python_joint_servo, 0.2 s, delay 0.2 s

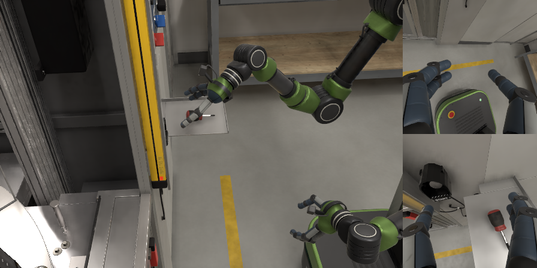R joints -12 23 113 25 -77 97, 703 -82 952, 79 -10 -60, -13 -99 0, 126, tips 0 -76 145, 12 74 147, -12 74 147. L joints 28 -20 116 77 -107 53, 396 164 713, 52 -52 -68, -31 -85 42, 65, tips 0 42 146, 12 -41 146, -12 -40 146. Torso joints 458. Camera 684 908 1645, -1 -78 -63, -100 4 -3
right.servo_j([-0.206, 0.393, 1.977, 0.429, -1.348, 1.686])
right.gripper.move(0.126)
right.move_thumb(0.000, -0.076, 0.145)
right.move_index(0.012, 0.074, 0.147)
right.move_middle(-0.012, 0.074, 0.147)
left.servo_j([0.496, -0.351, 2.030, 1.339, -1.876, 0.926])
left.gripper.move(0.065)
left.move_thumb(0.000, 0.042, 0.146)
left.move_index(0.012, -0.041, 0.146)
left.move_middle(-0.012, -0.040, 0.146)
torso.move(0.458)

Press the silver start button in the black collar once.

right.servo_j([-0.245, 0.317, 2.220, 0.378, -1.494, 1.782])
right.move_thumb(0.000, -0.075, 0.146)
right.move_middle(-0.012, 0.074, 0.146)
left.servo_j([0.495, -0.350, 2.028, 1.339, -1.875, 0.927])
left.gripper.move(0.066)
left.move_middle(-0.012, -0.041, 0.146)
